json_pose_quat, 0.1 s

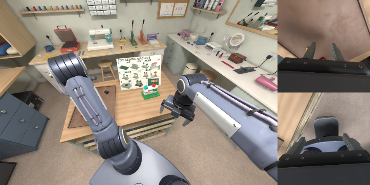R 307 29 263, 0 0 -100, 0 -100 0, 110. L 205 617 96, 0 -1 -100, 1 -100 1, 46. Base. Camera 36 47 691, 54 37 -75, 57 -82 0
{"right": {"position": [0.307, 0.029, 0.263], "rotation": [0.001, 1.000, 0.000, -0.001], "gripper": 0.110}, "left": {"position": [0.205, 0.617, 0.096], "rotation": [0.003, 1.000, 0.007, -0.001], "gripper": 0.046}, "base": [0.000, 0.000, 0.000]}

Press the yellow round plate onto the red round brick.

{"right": {"position": [0.307, 0.029, 0.262], "rotation": [0.001, 1.000, 0.000, -0.002]}, "left": {"position": [0.167, 0.650, 0.082], "rotation": [0.003, 0.999, 0.033, -0.002]}}
